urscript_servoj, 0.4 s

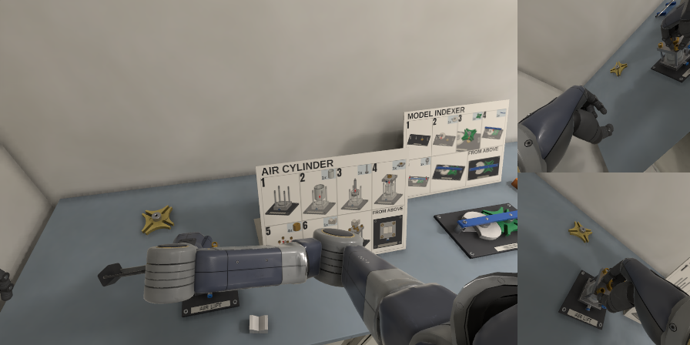R joints 4 51 -76 102 13 -108 84, 424 35 130, 0 1 -100, 98 -18 0, 0, tips 12 37 124, 20 58 125, 7 44 64, -10 41 57, -21 40 52. L joints 98 85 -83 118 89 -61 -1, 397 334 232, 1 0 -100, -94 34 -1, 12, tips 15 -28 124, 15 -66 125, 7 -44 74, -10 -40 66, -21 -39 60. Torso joints 654. Base. Head -18 42. Camera 112 -24 672, 71 -23 -67, -31 -95 0
servoj([0.0638, 0.8842, -1.3218, 1.7776, 0.2290, -1.8888, 1.4709]) # right
rq_move(255) # right
set_thumb([0.012, 0.037, 0.124]) # right
set_index([0.020, 0.058, 0.125]) # right
set_middle([0.007, 0.044, 0.064]) # right
set_ring([-0.010, 0.041, 0.057]) # right
set_little([-0.021, 0.040, 0.052]) # right
servoj([1.7088, 1.4796, -1.4521, 2.0536, 1.5517, -1.0659, -0.0142]) # left
rq_move(224) # left
set_thumb([0.015, -0.028, 0.124]) # left
set_index([0.015, -0.066, 0.125]) # left
set_middle([0.007, -0.044, 0.074]) # left
set_ring([-0.010, -0.040, 0.066]) # left
set_little([-0.021, -0.039, 0.060]) # left
set_torso([0.654])
set_base([0.000, 0.000, 0.0000])
set_head([-0.3126, 0.7328])

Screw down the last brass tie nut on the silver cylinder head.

servoj([-0.0079, 0.8830, -1.2723, 1.7228, 0.2073, -1.9741, 1.5671]) # right
set_thumb([0.021, 0.055, 0.117]) # right
set_index([0.019, 0.043, 0.119]) # right
set_middle([0.007, 0.045, 0.063]) # right
set_ring([-0.010, 0.042, 0.056]) # right
set_little([-0.021, 0.041, 0.051]) # right
rq_move(226) # left
set_middle([0.007, -0.043, 0.074]) # left
set_little([-0.021, -0.039, 0.059]) # left
set_base([0.000, 0.000, -0.0001])
set_head([-0.3100, 0.7330])
